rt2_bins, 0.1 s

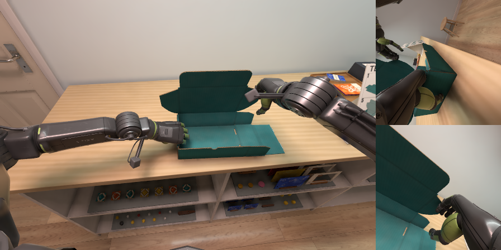R 571 -126 1036, 34 5 -94, 93 14 34, 44, tips 15 17 124, 21 76 126, 4 76 125, -13 77 122, -28 79 109. L 488 139 878, 54 0 -84, -10 99 -7, 4, tips 16 -44 123, 21 -63 125, 4 -62 124, -13 -61 121, -28 -61 109. Base. Head 12 46. Camera 102 16 1381, 68 14 -72, 20 -98 0

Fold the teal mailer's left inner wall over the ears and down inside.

0 128 128 128 128 128 128 138 128 128 128 128 128 128 128 128 128 128 128 128 128 128 128 128 128 127 128 128 128 255 128 129 129 128 127 128 128 127 128 128 128 128 128 128 128 128 128 128 128 128
